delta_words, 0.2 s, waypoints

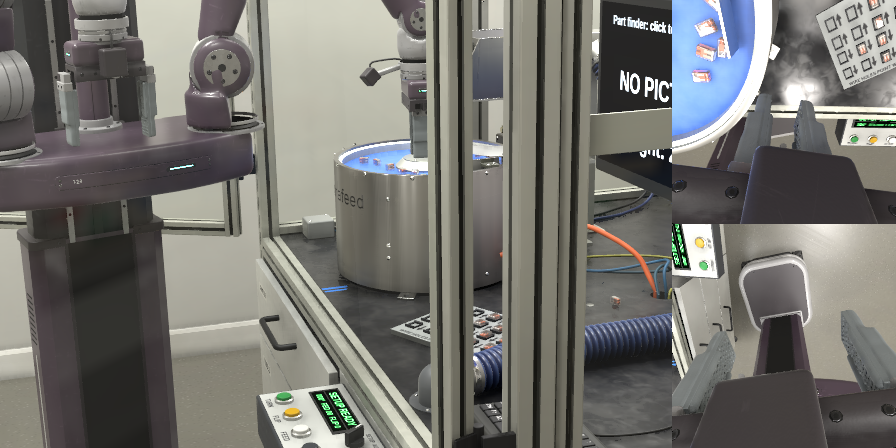R -312 271 1486, 0 100 0, -88 0 -48, 94. L 131 395 1893, 0 100 -1, 8 -1 -100, 22. Base. Camera 673, -1 27 96, 100 4 0

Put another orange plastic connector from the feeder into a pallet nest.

R right 0 tipaway 0 L left 9 up 2 away 48 ccw 8 B500500500
